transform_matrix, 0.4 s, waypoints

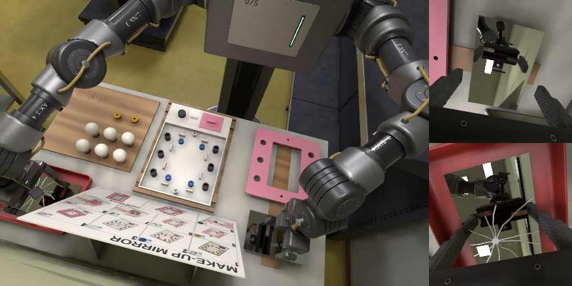R 647 -524 19, 1 8 -100, 100 -6 0, 110. L 624 144 83, 0 0 -100, 100 -6 0, 110. Base. Camera 779 -81 767, -48 0 -88, -18 98 10
right matrix: 0.055 0.998 0.009 0.647 0.995 -0.055 0.084 -0.524 0.085 0.004 -0.996 0.019; gripper: 0.110
left matrix: 0.061 0.998 -0.001 0.624 0.998 -0.061 0.001 0.144 0.001 -0.001 -1.000 0.083; gripper: 0.110
base: 0.000 0.000 0.000

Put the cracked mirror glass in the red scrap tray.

right matrix: 0.054 0.998 0.012 0.647 0.986 -0.055 0.156 -0.524 0.157 0.004 -0.988 0.020
